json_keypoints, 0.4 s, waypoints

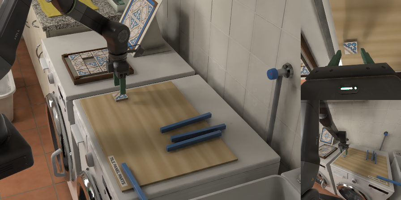R 583 -13 59, 0 0 -100, -24 -97 0, 62. Base. Camera -176 -1273 928, 49 69 -54, 81 -59 -1
{"arm": {"points": [582.9, -12.6, 179.1, 592.6, 26.9, 59.0, 572.7, -52.5, 59.2]}, "base": [0.0, 0.0, 0.000]}

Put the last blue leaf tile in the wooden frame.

{"arm": {"points": [582.7, -12.6, 152.5, 592.5, 26.9, 32.4, 572.5, -52.5, 32.6]}}
